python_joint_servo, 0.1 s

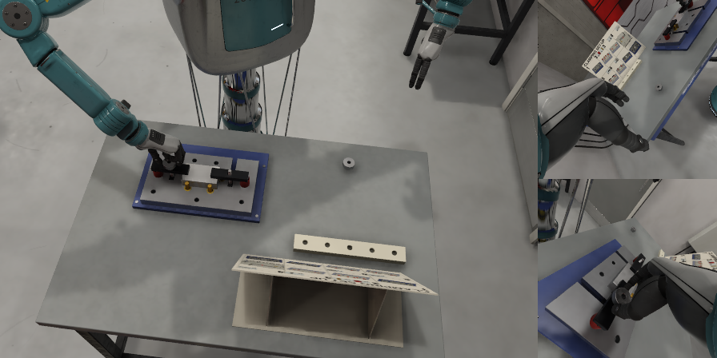R joints -7 80 -39 111 100 -24 -61, 263 -335 108, 0 0 -100, 48 88 0, 23, tips 17 21 125, 15 73 125, 7 45 71. L joints 19 86 -35 111 102 -43 -39, 374 369 259, 1 1 -100, -63 77 0, 83, tips 15 2 125, 21 -95 126, 4 -96 125. Torso joints 518. Base. Camera 1033 -456 1180, -47 27 -84, 44 90 4
right.servo_j([-0.116, 1.393, -0.682, 1.931, 1.748, -0.420, -1.071])
right.gripper.move(0.023)
right.move_thumb(0.017, 0.021, 0.125)
right.move_index(0.015, 0.073, 0.125)
right.move_middle(0.007, 0.045, 0.071)
left.servo_j([0.330, 1.499, -0.613, 1.931, 1.788, -0.758, -0.683])
left.gripper.move(0.083)
left.move_thumb(0.015, 0.002, 0.125)
left.move_index(0.021, -0.095, 0.126)
left.move_middle(0.004, -0.096, 0.125)
torso.move(0.518)
base.move(0.000, 0.000, 0.000)

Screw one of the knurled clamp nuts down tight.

right.servo_j([-0.116, 1.394, -0.683, 1.932, 1.746, -0.420, -1.069])
right.gripper.move(0.022)
right.move_thumb(0.002, 0.023, 0.125)
right.move_index(0.028, 0.071, 0.125)
right.move_middle(0.007, 0.045, 0.070)
left.gripper.move(0.082)
